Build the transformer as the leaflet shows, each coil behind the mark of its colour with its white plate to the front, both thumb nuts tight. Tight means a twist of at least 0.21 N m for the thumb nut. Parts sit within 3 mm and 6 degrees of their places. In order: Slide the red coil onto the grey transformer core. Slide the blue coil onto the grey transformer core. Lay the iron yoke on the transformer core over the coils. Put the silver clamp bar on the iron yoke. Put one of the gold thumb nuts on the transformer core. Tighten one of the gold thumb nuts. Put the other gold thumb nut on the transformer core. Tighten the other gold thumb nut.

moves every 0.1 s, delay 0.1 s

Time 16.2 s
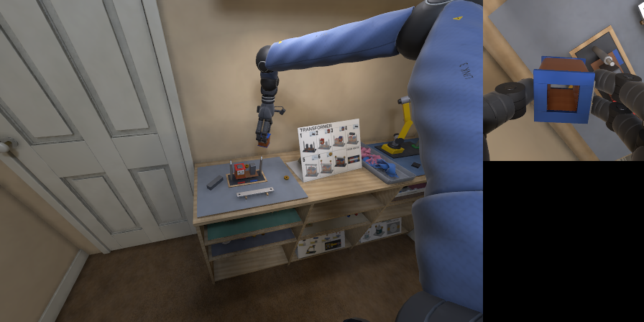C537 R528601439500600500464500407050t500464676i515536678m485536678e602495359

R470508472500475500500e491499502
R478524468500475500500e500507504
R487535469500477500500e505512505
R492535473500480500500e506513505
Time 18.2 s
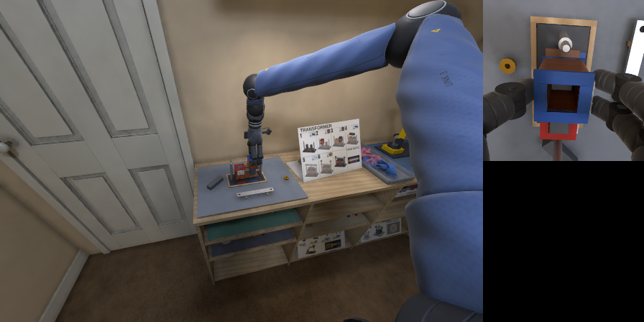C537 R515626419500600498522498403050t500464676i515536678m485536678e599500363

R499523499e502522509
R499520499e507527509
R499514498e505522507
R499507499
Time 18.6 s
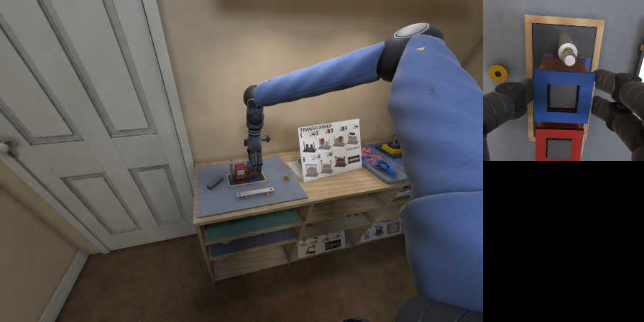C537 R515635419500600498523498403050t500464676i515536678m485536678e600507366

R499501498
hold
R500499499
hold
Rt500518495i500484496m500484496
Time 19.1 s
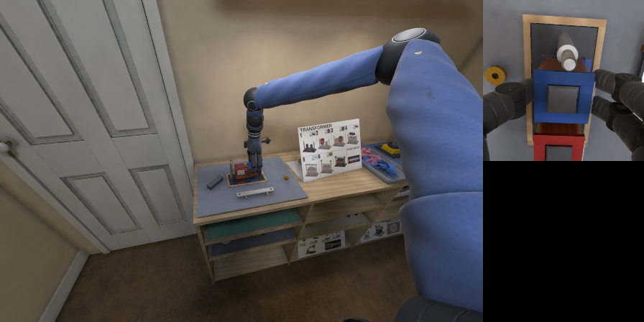C537 R515636419500600498523498403051t500463676i515537678m485537678e601510367

Rt500506499i500495499m500495499
Rt500499500i500501500m500501500
Rt500498500i500502500m500502500
Rt500497500i500503500m500503500
Rt500496500i500504500m500504500
Rt500493500i500506500m500506500
Ri500504500m500504500
hold
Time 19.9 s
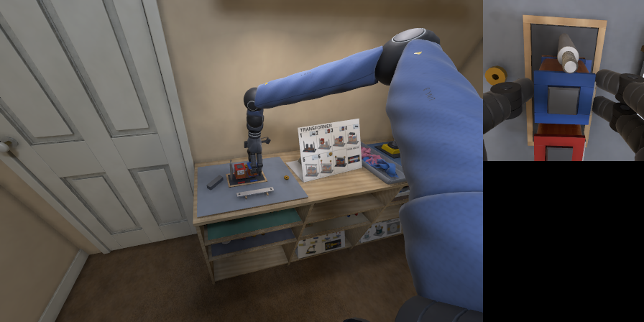C537 R515637419500600498522498403063t500457676i515543678m485543678e601510366

hold
R499498499
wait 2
R499498499
R499496499
R499486498
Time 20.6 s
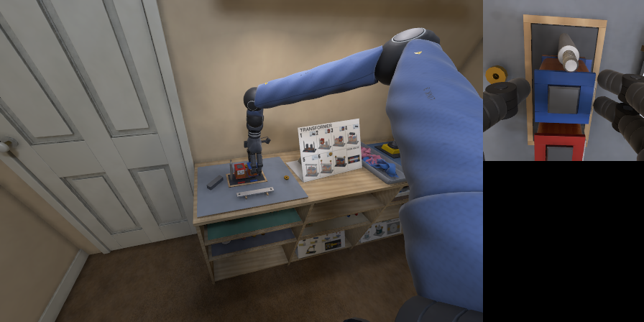C537 R515636419500600498522498403066t500455676i515544678m485544678e601510366

R498476498501499500500
R491468496502496500500
R480467493502491500500
R463476490501486500500e473483502
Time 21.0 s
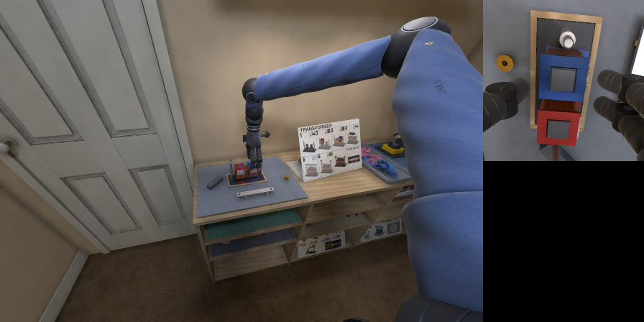C537 R512626418500600500527500404066t500455676i515544678m485544678e601505364

R449488487500483500500
R443500486500480499500
R444511486500479500500
R446519486500479500500e455507512
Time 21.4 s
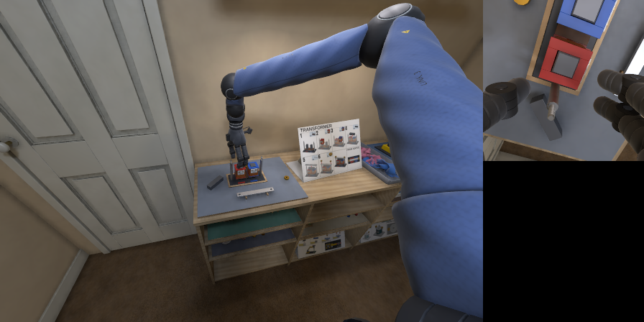C537 R491623413501600500552500415066t500455676i515544678m485544678e586499367

R449524486500479500500e454510512
R455527487500481501500e460514511
R463530489500484501500
R475527492501489501500
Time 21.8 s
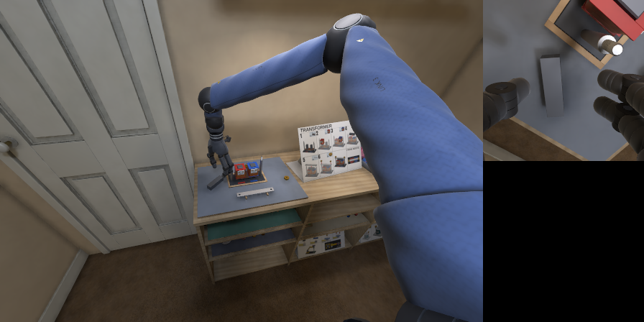C537 R471635407501600500575499434066t500455676i515544678m485544678e566503371

R485519495501493501500
R494509498
hold
R499499499
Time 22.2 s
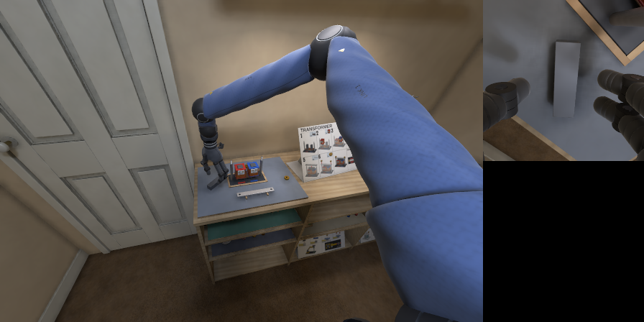C537 R465642406500600500581500441066t500455676i515544678m485544678e558508373

hold
hold
hold
R500506498500499500500t500508500i500492500m500492500
R500513497t500502500i500498500m500498500
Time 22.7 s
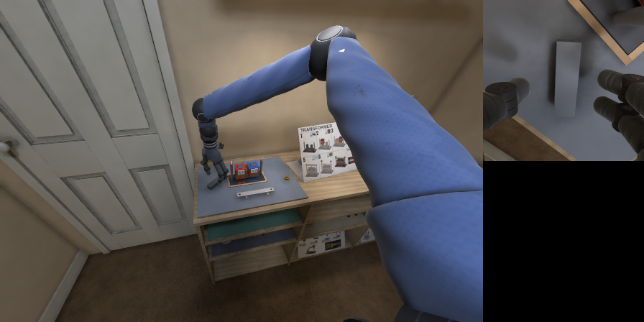C537 R465642406500600500581500441066t500455676i515544678m485544678e558508373

R500516498t500510499i500492499m500492499
R499514499t500504500i500495500m500495500
R499512499
R499509498i500500501m500500501
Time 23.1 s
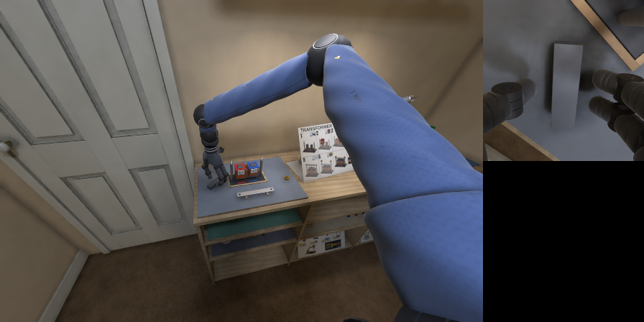C537 R465649405500600500581500442051t500463676i515536678m485536678e557513375

R500504499t500510498i500493499m500493499
R500500499500500500500t500502500i500498500m500498500
Rt500507499i500494499m500493499
Rt500497502i500501501m500501501
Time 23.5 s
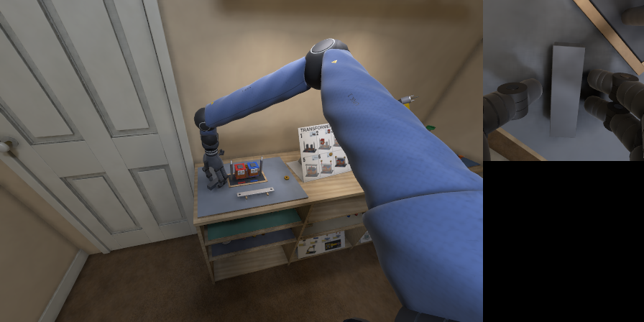C537 R465651405500600500581500442040t500468675i515532677m485531678e557514375

Rt500502501i500497500m500497500
Rt500509501i500489500m500490500
Rt500512500i500488500m500488500
Rt500511500i500489500m500489500
Rt500503498i500498499m500498499
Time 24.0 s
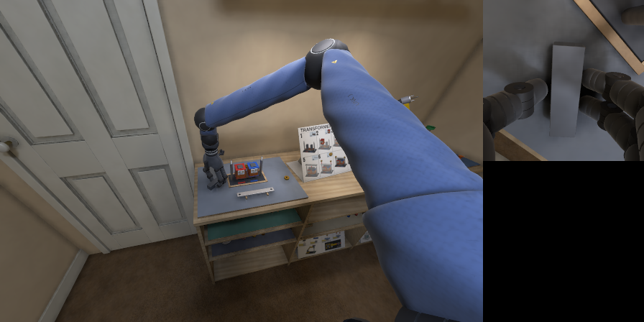C537 R465651405500600500581500442027t500475677i515525678m485525678e557514375

Rt500510495i500492496m500492496
Rt500519491i500486494m500486494
Rt500520491i500484494m500484494
Rt500521492i500482494m500482494
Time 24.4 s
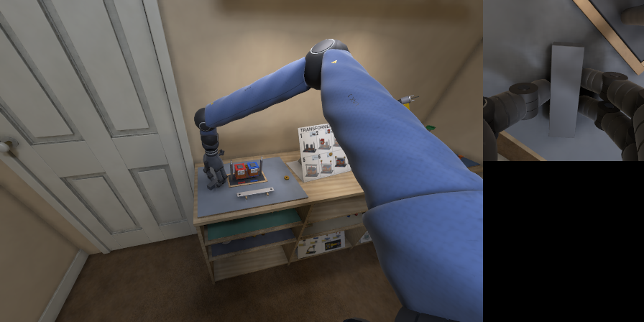C537 R465652405500600500581500442022t500478675i515523677m485523677e557514375

hold
R499495499t500520492
R500486498500501500500
R501476496500503500500e503486495
R504462493500507500500
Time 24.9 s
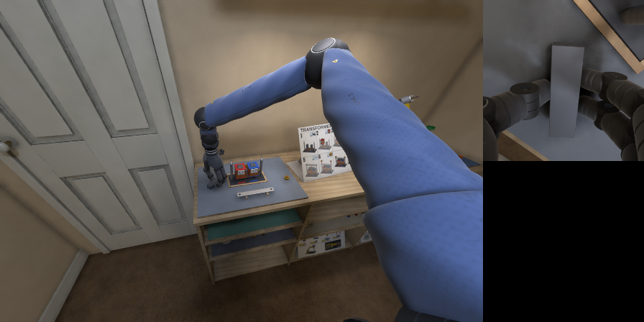C537 R465650405500600500581500441022t500478675i515523677m485523678e558513375

R509451489500511500500
R516445487500513500500
R522446486500515499500
R531452486500516499500e534477485
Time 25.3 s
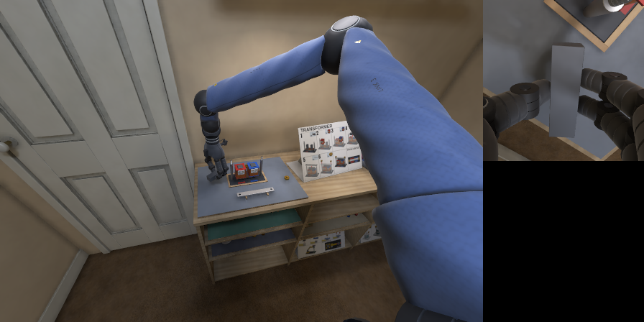C537 R469631402499600500572501430022t500478675i515523677m485523678e566502371

R538460487499516500500e542481484
R547471493499517500500e547490486
R553484501499517499500e546500489
R551501514499516499500e539510494
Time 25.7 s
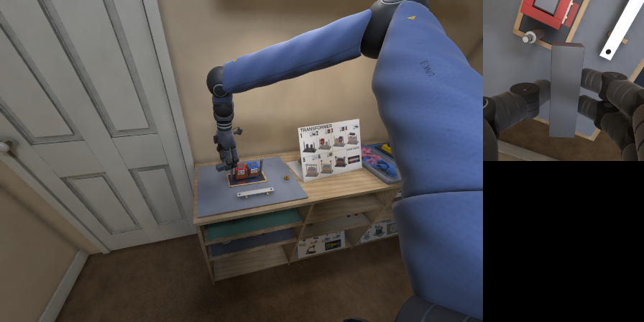C536 R486615398499600501552501415022t500478675i515523677m485523678e585494364

R543514526499515499500e527517500
R530520534499514499500e513519505
R517519536500512499500e501519509
R507515529501509499500e495515509
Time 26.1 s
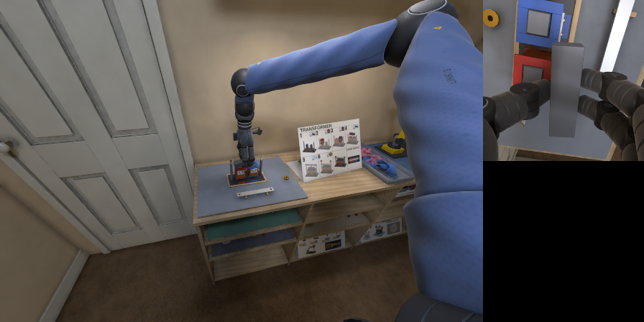C537 R504619408500600500531500405022t500478675i515523677m485523678e597499363

R502509520501506500500e494510507
R500503509
hold
hold
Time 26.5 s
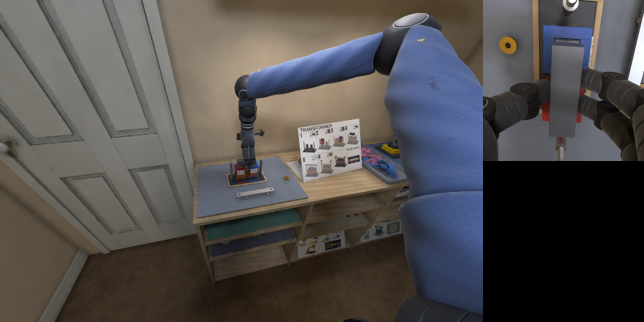C537 R506625417500600500522500402022t500478675i515523677m485523678e596504365

hold
hold
hold
R500499499
R501501499
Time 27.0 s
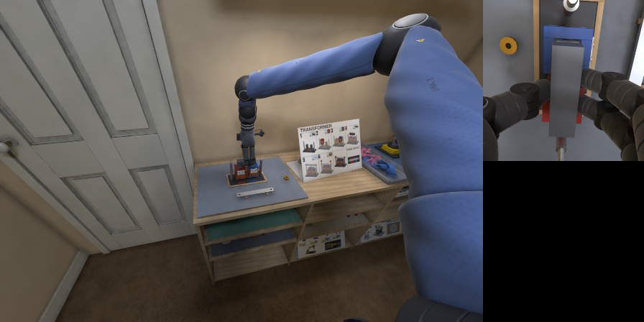C537 R506625417500600500522500402022t500478675i515523677m485523678e596504365

R500504499
R499504499499500501500
R499504499
R500502499500500500500
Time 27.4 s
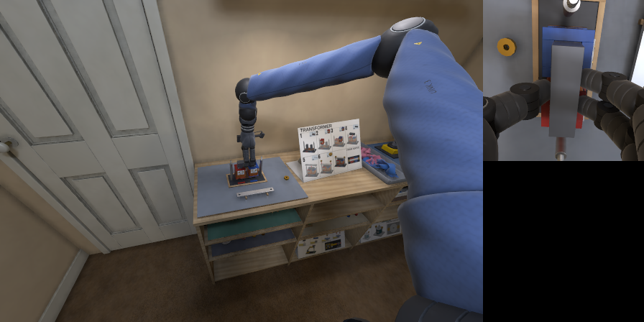C537 R507628418500600499522499402022t500478675i515523677m485523678e596505366

R499500498
hold
hold
hold
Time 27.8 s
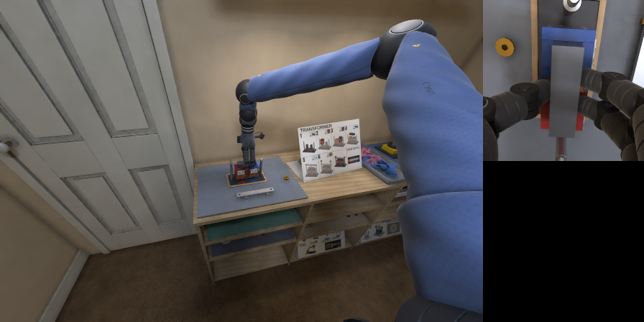C537 R507629418500600499522499402022t500478675i515523677m485523678e596506366

R499497499
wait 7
R499499499t500514495i500487496m500487496
R500500498t500504499i500496499m500496499
R500501498t500499500i500501500m500501500
Rt500498500i500502500m500502500
Rt500497500i500504500m500504500
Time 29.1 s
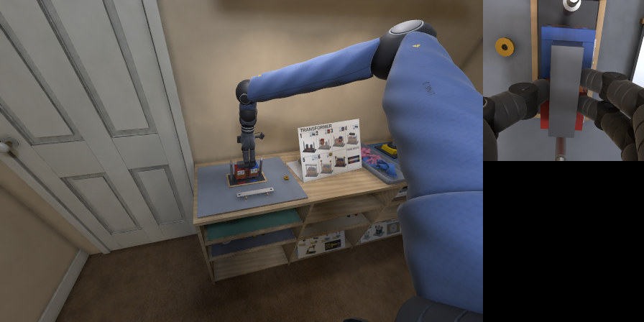C537 R507629418499600499522500402026t500476676i515524678m485524678e596506367

Rt500496500i500505500m500505500
Rt500492500i500506500m500506500
hold
hold
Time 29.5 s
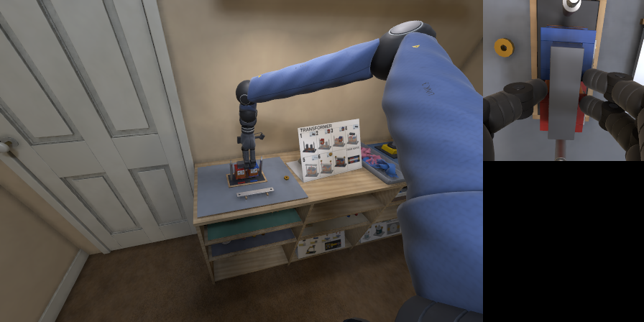C537 R507629418499600499522499402036t500470676i515529678m485529678e596506367

R499499499
hold
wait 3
R499495499
R499485499
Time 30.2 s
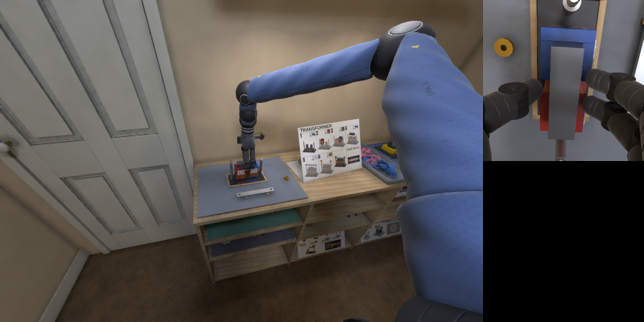C537 R507629418499600499522499402041t500467676i515531678m485531678e596507367

R500476496
R504472487501500499500
R508476475
R512492463e522495489
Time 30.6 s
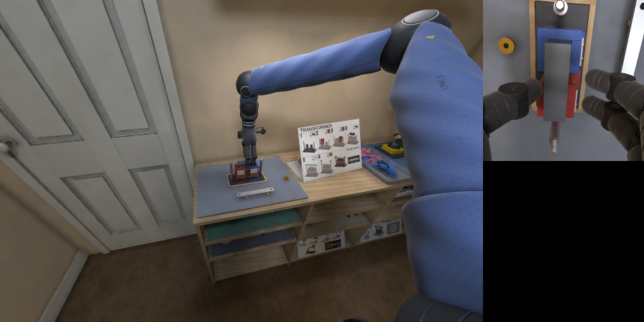C537 R508620414500600500522500403041t500467676i515531678m485531678e599502364

R515510455e526503491
R515527457e524514496
R512537462e520522501
R509541471e513525505
